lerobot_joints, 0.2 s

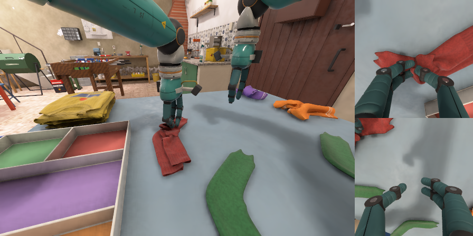R joints 94 64 -91 82 -79 75 -97, 535 -299 107, 0 -1 -100, 67 -74 1, 30, tips 0 -24 145, 12 23 146, -12 23 146. L joints 99 2 -94 36 -76 72 -164, 542 -96 32, 4 -3 -100, -82 57 -5, 0, tips 0 8 144, 12 -6 145, -12 -7 145. Torso joints 480. Base. Head -14 29. Camera 196 -23 242, 85 -22 -48, -25 -97 0
{"right_j1.pos": 93.7, "right_j2.pos": 64.4, "right_j3.pos": -91.2, "right_j4.pos": 81.8, "right_j5.pos": -79.0, "right_j6.pos": 74.8, "right_j7.pos": -97.0, "right_grip.pos": 24, "right_thumb_x.pos": 0.0, "right_thumb_y.pos": -23.9, "right_thumb_z.pos": 145.0, "right_index_x.pos": 11.5, "right_index_y.pos": 22.8, "right_index_z.pos": 146.2, "right_middle_x.pos": -11.5, "right_middle_y.pos": 22.9, "right_middle_z.pos": 146.1, "left_j1.pos": 98.9, "left_j2.pos": 2.5, "left_j3.pos": -94.3, "left_j4.pos": 35.6, "left_j5.pos": -76.2, "left_j6.pos": 71.8, "left_j7.pos": -163.6, "left_grip.pos": 0, "left_thumb_x.pos": 0.0, "left_thumb_y.pos": 8.0, "left_thumb_z.pos": 143.7, "left_index_x.pos": 11.5, "left_index_y.pos": -6.5, "left_index_z.pos": 145.3, "left_middle_x.pos": -11.5, "left_middle_y.pos": -6.8, "left_middle_z.pos": 145.4, "t1.pos": 480.3, "forward.pos": 0.0, "left.pos": 0.0, "turn_left.pos": 0.0, "pan.pos": -14.4, "tilt.pos": 28.6}

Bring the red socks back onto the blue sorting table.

{"right_j1.pos": 93.7, "right_j2.pos": 65.6, "right_j3.pos": -91.2, "right_j4.pos": 84.8, "right_j5.pos": -79.5, "right_j6.pos": 74.5, "right_j7.pos": -97.1, "right_grip.pos": 25, "right_thumb_x.pos": 0.0, "right_thumb_y.pos": -24.1, "right_thumb_z.pos": 145.0, "right_index_x.pos": 11.5, "right_index_y.pos": 23.2, "right_index_z.pos": 146.2, "right_middle_x.pos": -11.5, "right_middle_y.pos": 23.2, "right_middle_z.pos": 146.2, "left_j1.pos": 98.9, "left_j2.pos": 2.6, "left_j3.pos": -94.4, "left_j4.pos": 35.9, "left_j5.pos": -76.2, "left_j6.pos": 71.7, "left_j7.pos": -163.4, "left_grip.pos": 0, "left_thumb_x.pos": 0.0, "left_thumb_y.pos": 3.6, "left_thumb_z.pos": 141.8, "left_index_x.pos": 11.5, "left_index_y.pos": -3.2, "left_index_z.pos": 144.4, "left_middle_x.pos": -11.5, "left_middle_y.pos": -3.6, "left_middle_z.pos": 144.0, "t1.pos": 480.3, "forward.pos": 0.0, "left.pos": -0.1, "turn_left.pos": 0.0, "pan.pos": -14.4, "tilt.pos": 28.6}
